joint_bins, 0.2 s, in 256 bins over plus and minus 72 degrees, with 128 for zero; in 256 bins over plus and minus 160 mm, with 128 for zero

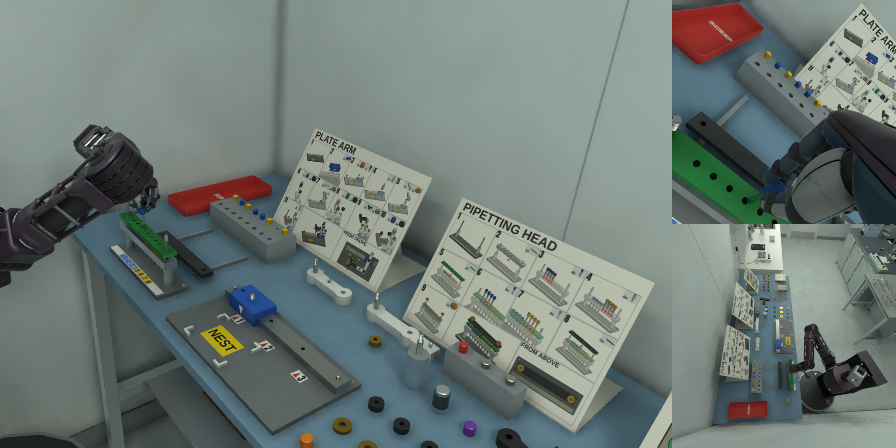R joints 154 50 -127 137 91 -77 94, 388 -168 161, 0 0 -100, 96 -28 0, 8, tips 13 26 105, 19 44 106, 6 49 105, -8 34 53, -18 33 48. Torso joints 532. Base. Camera -433 -1224 800, 75 48 -45, 56 -82 7

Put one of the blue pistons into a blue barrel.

128 128 128 128 128 129 128 0 128 128 128 128 128 128 128 128 128 128 128 128 128 128 128 128 128 128 128
